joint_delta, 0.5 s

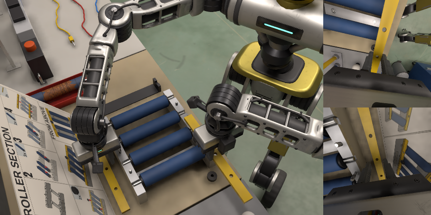R joints 92 35 -105 63 -82 78 -34, 566 -268 44, 0 0 -100, 87 -49 0, 34. L joints 86 14 -82 94 86 -98 -39, 412 -5 118, 0 0 -100, -87 49 0, 24. Torso joints 405. Camera 803 134 842, -48 -37 -79, -55 83 -5

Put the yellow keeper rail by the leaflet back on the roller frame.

R470492497485491471496500 L501500500500500499500490
